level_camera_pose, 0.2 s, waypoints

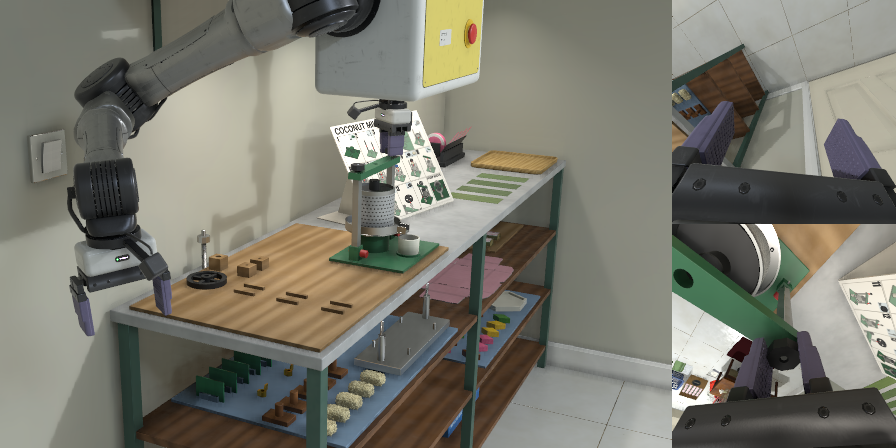R 144 418 2112, 0 100 0, -42 0 91, 29. L -274 440 1078, 7 100 6, -86 9 -50, 94. Base. Camera 668, 0 28 96, 100 -2 0
R536604778500600500458500591029 L431610519507600506414509450094 B500500500

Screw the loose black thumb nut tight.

R536604778500600500477500597044
